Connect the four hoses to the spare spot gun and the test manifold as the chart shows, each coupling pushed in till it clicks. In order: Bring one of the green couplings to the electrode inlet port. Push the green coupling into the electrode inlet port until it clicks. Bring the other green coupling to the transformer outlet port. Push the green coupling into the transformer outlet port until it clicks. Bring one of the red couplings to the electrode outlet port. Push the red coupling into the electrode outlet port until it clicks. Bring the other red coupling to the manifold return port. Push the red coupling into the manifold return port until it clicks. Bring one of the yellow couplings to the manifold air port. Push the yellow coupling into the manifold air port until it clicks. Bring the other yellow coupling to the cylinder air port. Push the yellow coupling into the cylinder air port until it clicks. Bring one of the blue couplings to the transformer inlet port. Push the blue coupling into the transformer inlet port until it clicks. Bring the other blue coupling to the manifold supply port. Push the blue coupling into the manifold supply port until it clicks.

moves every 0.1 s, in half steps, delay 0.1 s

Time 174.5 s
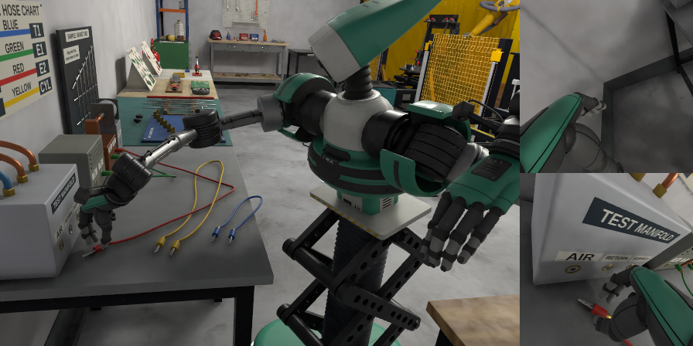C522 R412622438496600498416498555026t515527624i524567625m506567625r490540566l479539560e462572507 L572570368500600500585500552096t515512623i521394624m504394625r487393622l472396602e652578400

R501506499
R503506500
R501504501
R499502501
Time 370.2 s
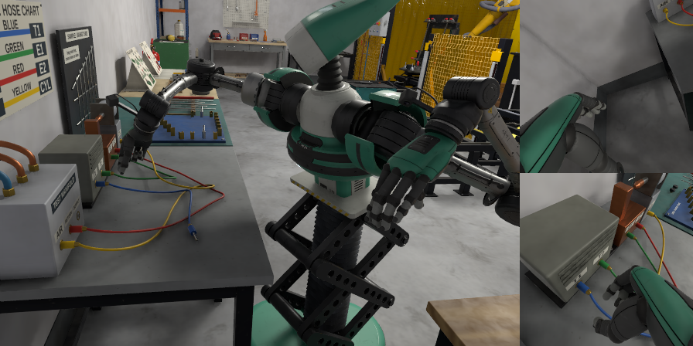C522 R406602502474590465457521588017t515524624i515569625m506544574r490540566l479539560e451546577 L560570393500600500585500552096t515512623i521394624m504394625r487393622l472396602e640578425

hold
R501500501
hold
Ri500501500
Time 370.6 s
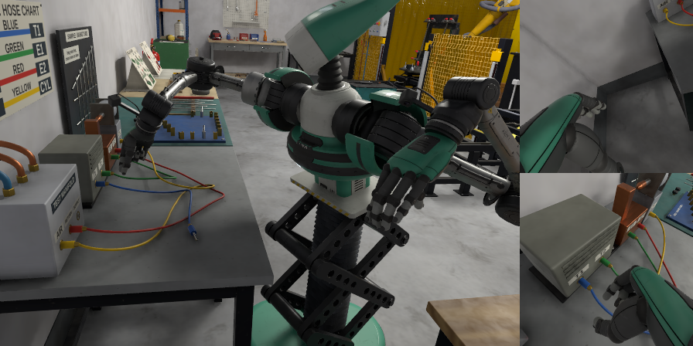C522 R407602500474590465455521587017t515524624i515569625m506544574r490540566l479539560e451544576 L560570393500600500585500552096t515512623i521394624m504394625r487393622l472396602e640578425

Rt500496501i500506501m500500504
Rt500485502i502516502m499504522
Rt500473501i505528501m497526543
Rt500470498i506525499m499554543
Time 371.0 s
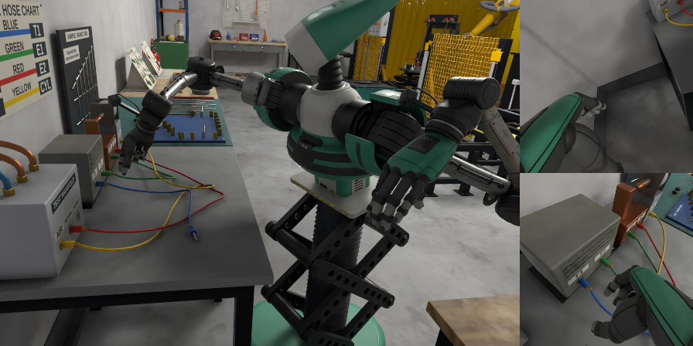C522 R407602500475590465455521587034t515514626i517581627m506545590r490540566l479539560e451544576 L560570393500600500585500552096t515512623i521394624m504394625r487393622l472396602e640578425

Rt500479496i506518496m500551525
Rm503536506
Rm502516500
hold
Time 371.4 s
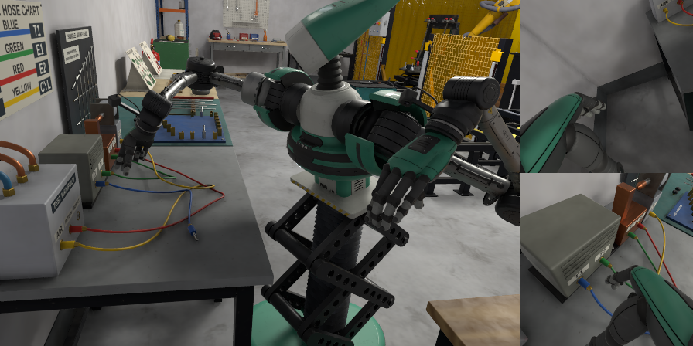C522 R407602500475590465455521587096t515488623i523601626m506603626r490540566l479539560e451544576 L560570393500600500585500552096t515512623i521394624m504394625r487393622l472396602e640578425

hold
hold
R509500492503492500500t500502501i501502499m500498500
R521500484506486500500t500506502i501500500m500497500
R531498478507478502500i500499500m500495500
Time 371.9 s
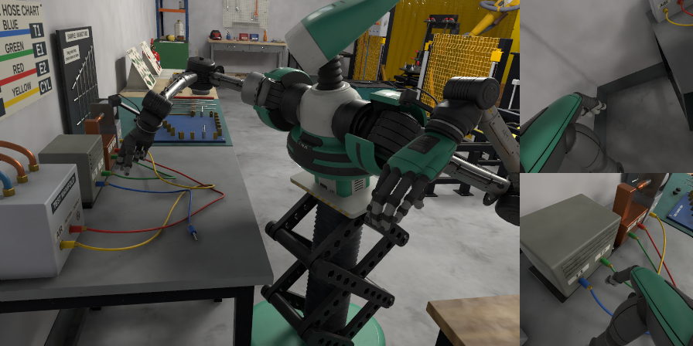C522 R408602500475590465453520586096t515488623i523601626m506606626r490540566l479539560e451544576 L560570393500600500585500552096t515512623i521394624m504394625r487393622l472396602e640578425

R537498472510472502500t500507501i500500499m500496500
R539500471510470502500i500501499m500496500
R539502471510470502500i500500499m500493500
R539504471511470501500t500503500i500497498m500496500
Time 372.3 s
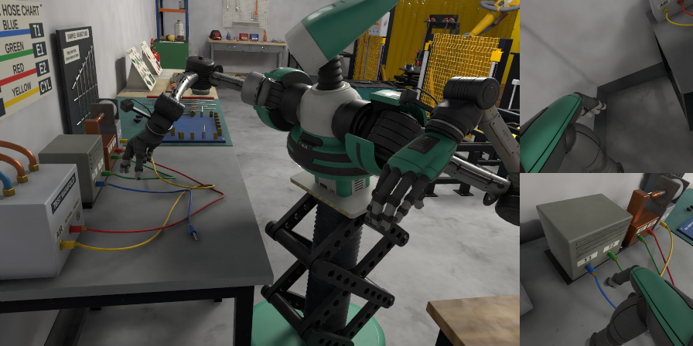C522 R416602494480592467437514577087t515496625i523596627m506601626r490540566l479539560e450544574 L560570393500600500585500552096t515512623i521394624m504394625r487393622l472396602e640578425

R539504471511470501500t500506500i501508498m500494500e497486481
R539502471510470502500t500509500i501510498m500495500
R539500471510470502500t500505500m500493500
R539504471511470501500t500507500m500490500
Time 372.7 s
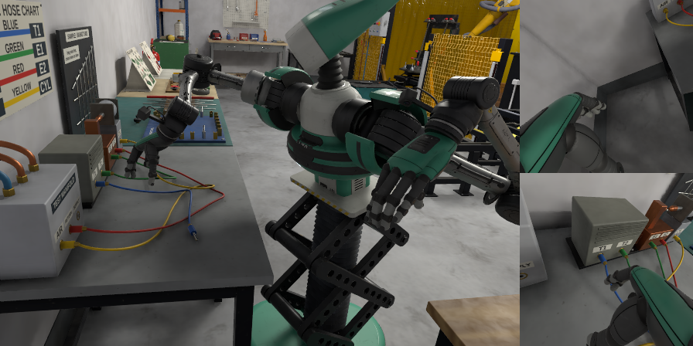C522 R424603488486595471421507562080t515503625i524602626m506593625r490540566l479539560e450541570 L559570393500600500585500552096t515512623i521394624m504394625r487393622l472396602e640577426

R536502471510470502500m500494500
R537504472508470501500t500509500m500495500
R536504474508470501500t500509500m500493500
R536504474510470502500t500508500m500495500
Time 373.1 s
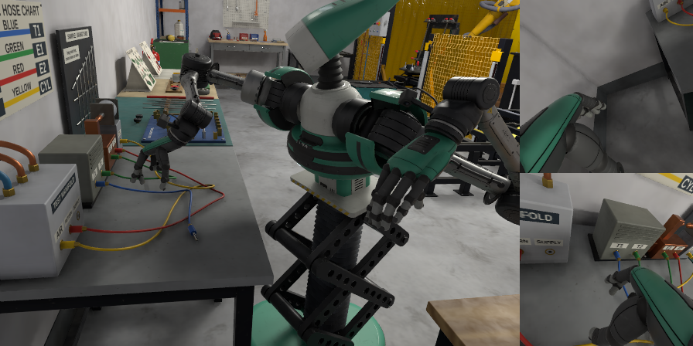C522 R431604483490596475411503545069t515509625i524602626m506585626r490540566l479539560e449541566 L559571393500600500585500552096t515512623i521394624m504394625r487393622l472396602e640578426

R536504474510470502500t500507500m500495500e499488474
R536506471511470501500t500501500m500495500
R536506471511470501500t500502500m500495500
R536506471510470502500t500502500m500494500
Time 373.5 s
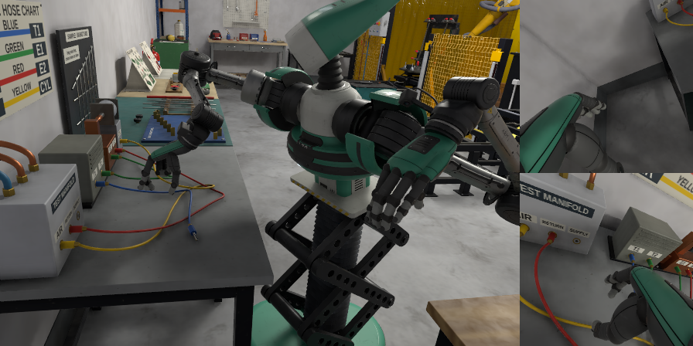C522 R440605477495598482402498521056t515519625i524602626m506577626r490540566l479539560e448539561 L560571393500600500585500552096t515512623i521394624m504394625r487393622l472396602e640578426

R534508472508470501500m500494500
R531510472508470501500t500503499
R530512473510470502500t500503499m500497499
R531514472510470502500t500503500m500498500e500492470
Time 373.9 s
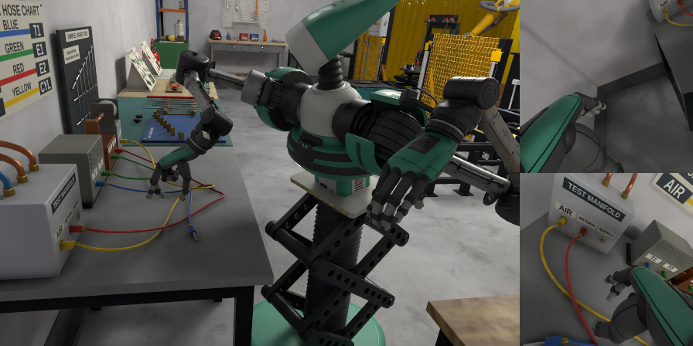C522 R448607471497599489400497498050t515521625i524602626m506570626r490540566l479539560e448538555 L560570393500600500585500552096t515512623i521394624m504394625r487393622l472396602e640578426

R531516472510470502500m500497500
R533518474510470502500t500502500
R533520476508472501500t500503500
R528524480508474501500t500502499i499500500m500498499
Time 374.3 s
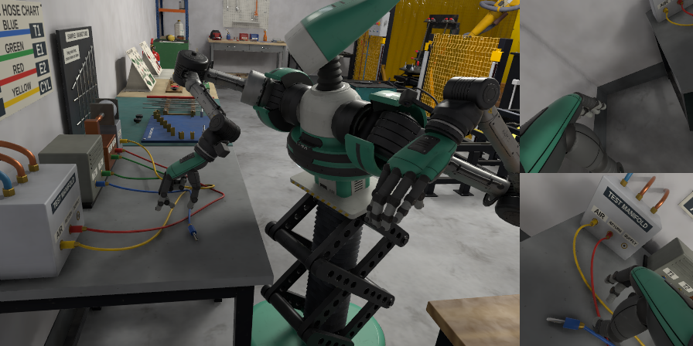C522 R455611465497600496403496475045t515524625i524602626m506567625r490540566l479539560e448538548 L560570393500600500585500552096t515512623i521394624m504394625r487393622l472396602e639578425

R525528483508476501500t501510497i499495501m500494498r500501498l500500498
R519526486506480500500t500501500i500498500m500501500r499500500l499500500
R513522491503486500500i501494499r500500501l500500501
R507512496503494500500i501497498l500500501
